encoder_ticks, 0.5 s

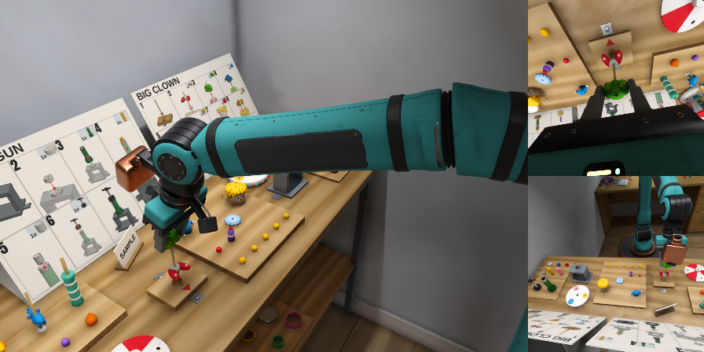R joints -28 -2 108 -5 55 13, 631 279 121, 32 8 -94, -29 96 -1, 42. Camera 50 528 645, 65 -54 -54, -64 -77 -1
1734,2020,3280,1989,2676,2197,42

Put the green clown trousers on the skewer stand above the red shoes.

1735,2035,3334,1984,2607,2204,36
